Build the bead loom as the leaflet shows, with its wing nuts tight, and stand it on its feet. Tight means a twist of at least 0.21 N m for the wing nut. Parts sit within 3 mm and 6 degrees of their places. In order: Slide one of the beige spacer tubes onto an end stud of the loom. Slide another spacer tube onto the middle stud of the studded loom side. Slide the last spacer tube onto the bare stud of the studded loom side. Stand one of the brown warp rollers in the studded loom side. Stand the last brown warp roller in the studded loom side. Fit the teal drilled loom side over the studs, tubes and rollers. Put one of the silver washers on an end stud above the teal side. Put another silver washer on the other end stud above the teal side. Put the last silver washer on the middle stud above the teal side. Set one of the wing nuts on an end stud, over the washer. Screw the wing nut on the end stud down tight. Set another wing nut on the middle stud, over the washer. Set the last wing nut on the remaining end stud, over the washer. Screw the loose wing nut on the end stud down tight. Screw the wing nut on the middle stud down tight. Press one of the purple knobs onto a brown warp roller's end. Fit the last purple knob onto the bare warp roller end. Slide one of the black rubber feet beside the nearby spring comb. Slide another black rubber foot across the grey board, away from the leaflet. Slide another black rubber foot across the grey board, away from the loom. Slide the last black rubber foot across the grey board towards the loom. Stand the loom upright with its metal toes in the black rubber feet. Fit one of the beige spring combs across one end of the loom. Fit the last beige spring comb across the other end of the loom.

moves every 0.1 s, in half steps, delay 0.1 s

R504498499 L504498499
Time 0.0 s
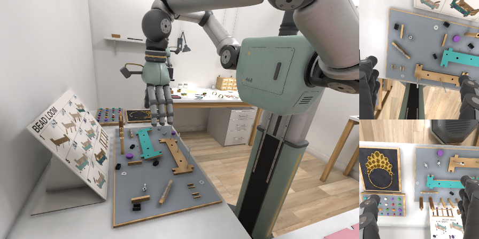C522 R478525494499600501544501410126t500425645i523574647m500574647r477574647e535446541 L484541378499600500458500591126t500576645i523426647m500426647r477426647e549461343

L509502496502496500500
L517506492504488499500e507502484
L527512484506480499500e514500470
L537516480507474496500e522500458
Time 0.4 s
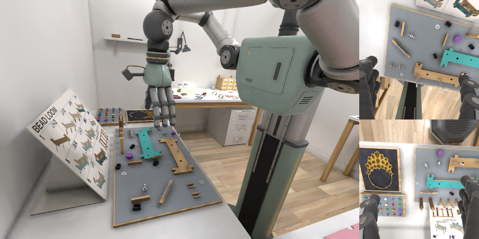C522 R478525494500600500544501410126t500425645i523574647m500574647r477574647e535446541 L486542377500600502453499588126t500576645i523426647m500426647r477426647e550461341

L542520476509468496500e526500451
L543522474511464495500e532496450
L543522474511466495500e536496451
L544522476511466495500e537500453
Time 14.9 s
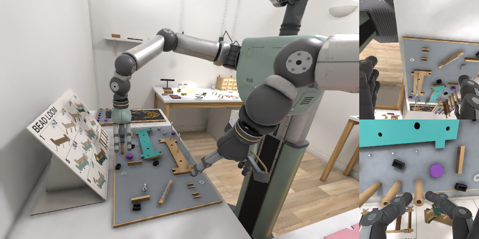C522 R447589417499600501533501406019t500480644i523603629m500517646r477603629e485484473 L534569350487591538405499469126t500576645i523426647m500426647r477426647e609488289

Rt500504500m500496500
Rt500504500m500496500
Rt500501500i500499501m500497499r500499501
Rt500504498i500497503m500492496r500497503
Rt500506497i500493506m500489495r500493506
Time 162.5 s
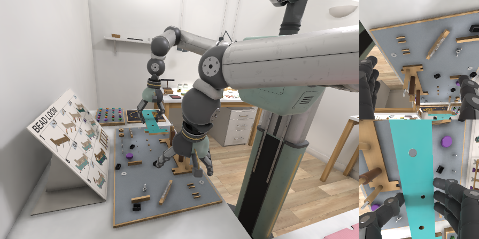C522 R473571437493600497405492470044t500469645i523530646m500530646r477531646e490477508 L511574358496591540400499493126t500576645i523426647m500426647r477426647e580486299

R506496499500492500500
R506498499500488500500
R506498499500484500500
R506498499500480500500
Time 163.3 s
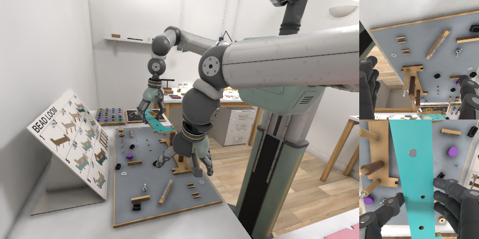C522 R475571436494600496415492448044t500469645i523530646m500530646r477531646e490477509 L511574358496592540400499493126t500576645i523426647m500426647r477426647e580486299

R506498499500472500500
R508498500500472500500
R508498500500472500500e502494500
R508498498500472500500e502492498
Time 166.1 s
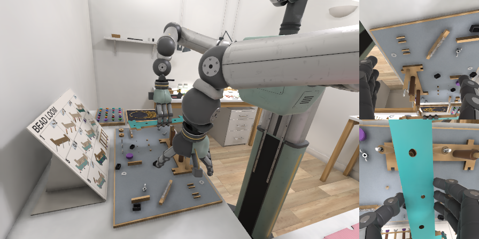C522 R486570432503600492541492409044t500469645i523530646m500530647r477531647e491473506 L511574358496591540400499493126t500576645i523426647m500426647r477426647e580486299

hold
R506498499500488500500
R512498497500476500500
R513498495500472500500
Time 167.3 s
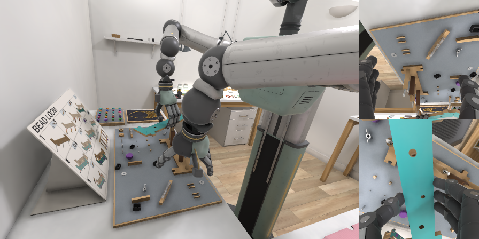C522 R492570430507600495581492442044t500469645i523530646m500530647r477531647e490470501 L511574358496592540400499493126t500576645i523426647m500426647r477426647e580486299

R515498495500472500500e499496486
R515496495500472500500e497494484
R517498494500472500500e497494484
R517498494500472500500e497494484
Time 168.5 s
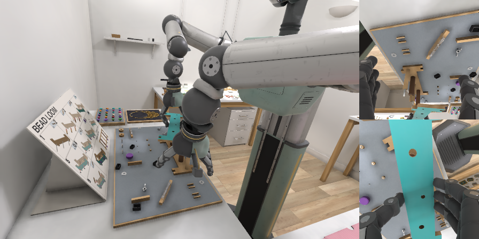C522 R501570426509600500600491499044t500469645i523530646m500530647r477531647e490467493 L511574358496591540400499493126t500576645i523426647m500426647r477426647e580486299

R518500496500474500500e499496484
R516500497500476500500e499496484
R515500495498476500500e499496484
R513502495498478500500
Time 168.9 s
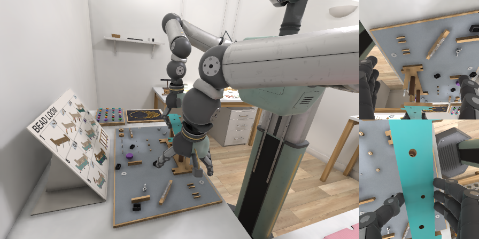C522 R504571424508600501597492521044t500469645i523530646m500530647r477531647e490465489 L511574358496591540400499493126t500576645i523426647m500426647r477426647e580486299

R510506498500484500500
R506510499500490500500
R504510499500494500500
R504508499500496500500
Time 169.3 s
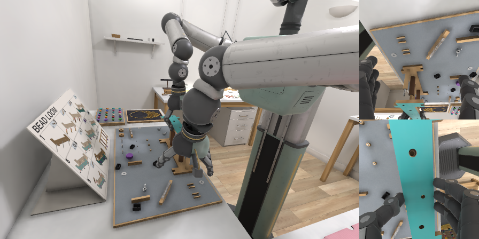C522 R505573424508600502595491530044t500469645i523530646m500530647r477531647e489466486 L511574358496591540400499493126t500576645i523426647m500426647r477426647e580486299

R502508502
R502506502
R500504502
hold
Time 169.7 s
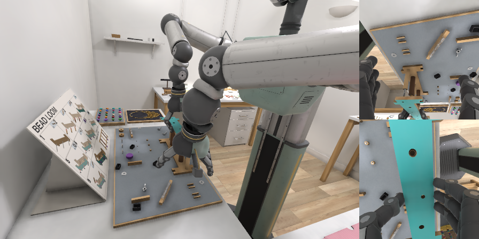C522 R505574424508600502595491530044t500469645i523530646m500530647r477531647e489467486 L511574358496591540400499493126t500576645i523426647m500426647r477426647e580486299

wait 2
R502500502
hold
R504502499498500498500
R504502499
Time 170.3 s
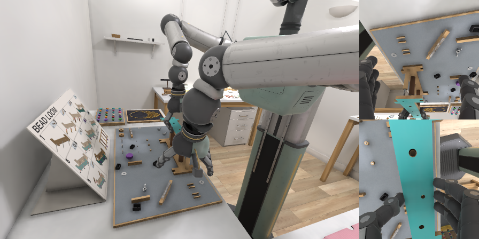C522 R505575424508600502595491530044t500469645i523530646m500530647r477531647e488468486 L511574358496591540400499493126t500576645i523426647m500426647r477426647e580486299

R504502501
R504502501
hold
hold
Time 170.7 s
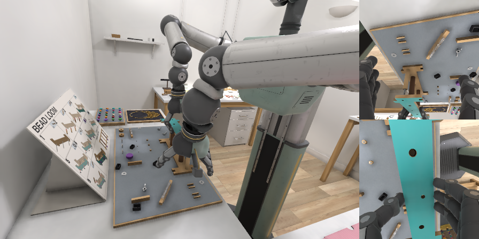C522 R506576423509600501595491530044t500469645i523530646m500530647r477531647e488468486 L511574358496591540400499493126t500576645i523426647m500426647r477426647e580486299

hold
R500498500
R500498500498502498500
hold
R500498502500500500500
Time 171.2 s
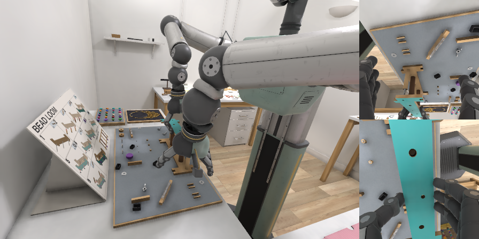C522 R506576423510600500595491530044t500469645i523530646m500530647r477531647e488469487 L511574358496591540400499493126t500576645i523426647m500426647r477426647e580486299

hold
R502498502
hold
hold
R500500502
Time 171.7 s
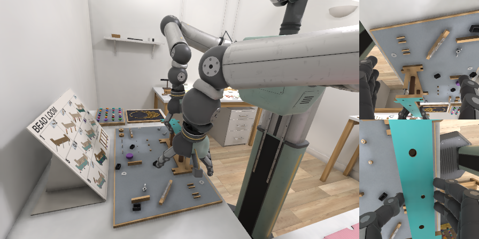C522 R506576423510600501595491530044t500469645i523530646m500530647r477531647e488469487 L511574358496591540400499493126t500576645i523426647m500426647r477426647e580486299

hold
hold
R502500500
hold
R502502502
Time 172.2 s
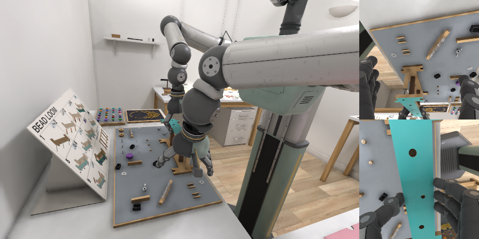C522 R505576423510600501595491530044t500469645i523530646m500530647r477531647e488469487 L511574358496591540400499493126t500576645i523426647m500426647r477426647e580486299

R502502502m500495498r500494498
R502502502
R502502502
hold
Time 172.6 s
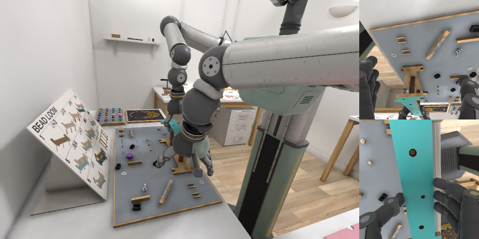C522 R505577423510600501595491530044t500469645i523530646m500530646r477530646e488469486 L511574358496591540400499493126t500576645i523426647m500426647r477426647e580486299

R502502502
hold
R500502502
hold
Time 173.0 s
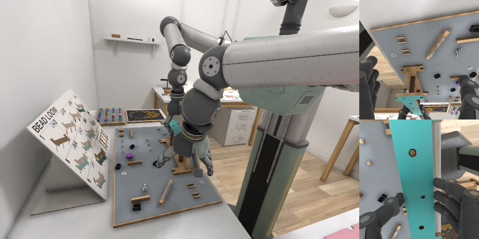C522 R505578423510600501595491530044t500469645i523530646m500530646r477530646e488470486 L511574358496591540400499493126t500576645i523426647m500426647r477426647e580486299

hold
hold
R502500500
hold
R502502500500500502500
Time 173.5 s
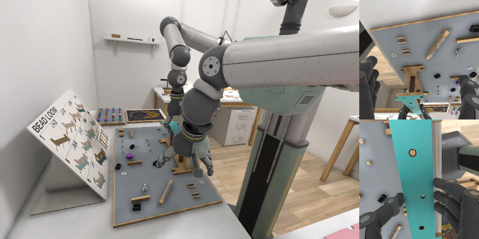C522 R505578423510600501595491530044t500469645i523530646m500530646r477531646e488470486 L511574358496591540400499493126t500576645i523426647m500426647r477426647e580486299

R502504502503500503500
R502504502
hold
R502502502
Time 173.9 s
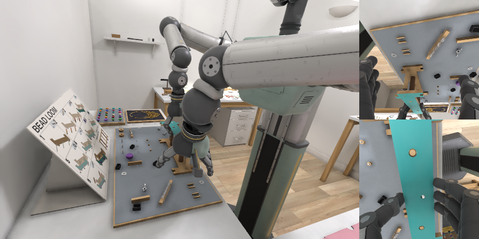C522 R505579423508600502595492530044t500469645i523530646m500530646r477531646e487470484 L511574358496591540400499493126t500576645i523426647m500426647r477426647e580486299

R502502502502500502500
hold
hold
hold
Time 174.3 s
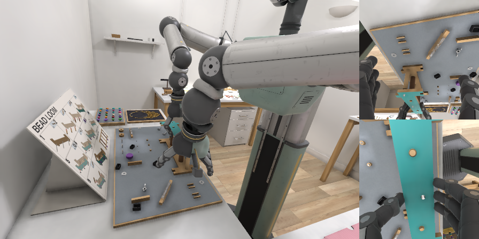C522 R505580423508600503595492530044t500469645i523530646m500530646r477531646e487471483 L511574358496591540400499493126t500576645i523426647m500426647r477426647e580486299

R502500502
R502502502
R502504502
R500504502
R500504502
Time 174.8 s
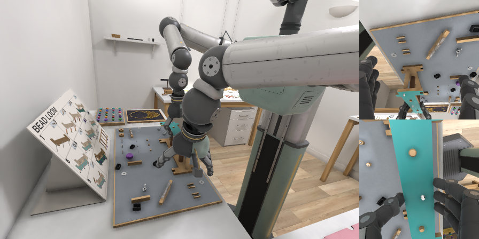C522 R506580423508600503595492530044t500469645i523530646m500530646r477531646e487471483 L511574358496591540400499493126t500576645i523426647m500426647r477426647e580486299

hold
R502502502
R502502502
R500502500
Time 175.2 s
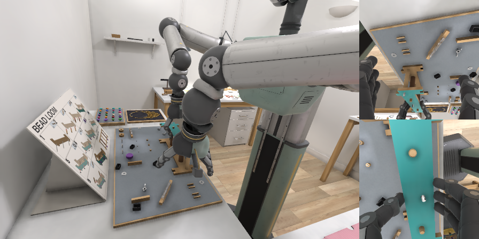C522 R505582423508600503595492530044t500469645i523530646m500530646r477531646e487472483 L511574358496591540400499493126t500576645i523426647m500426647r477426647e580486299

R500500500
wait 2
R502500502t500505499i500497499m500498500r500497500
Rt500501500i500499500m500499500r500499500
Rt500499500i500501500m500501500r500501500
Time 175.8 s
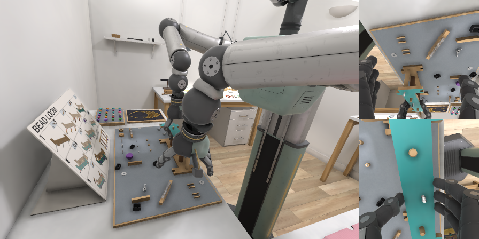C522 R505582423508600503595492530045t500468645i523530646m500531646r477531646e487472483 L511574358496591540400499493126t500576645i523426647m500426647r477426647e580486299

Ri500501500
Rt500499500i500501500m500502500r500501500
Rt500499500i500502500r500502500
Rt500495500i500505500m500505500r500505500
